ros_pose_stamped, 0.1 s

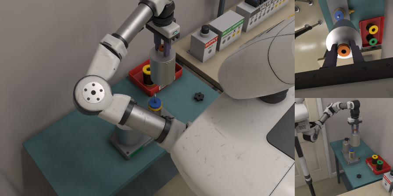R 598 -171 379, 0 0 -100, 100 -8 0, 32. Base. Camera 63 400 1091, 46 -42 -78, -71 -70 -4
pose: {position: {x: 0.5983, y: -0.1709, z: 0.3789}, orientation: {x: 0.735, y: 0.678, z: 0.001, w: 0.001}}
gripper: {position: 0.0316}
base: {forward: 0.0000, left: 0.0000, turn_left: 0.000}

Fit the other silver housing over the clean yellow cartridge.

pose: {position: {x: 0.5917, y: -0.1322, z: 0.3709}, orientation: {x: 0.735, y: 0.678, z: 0.001, w: 0.000}}
gripper: {position: 0.0000}
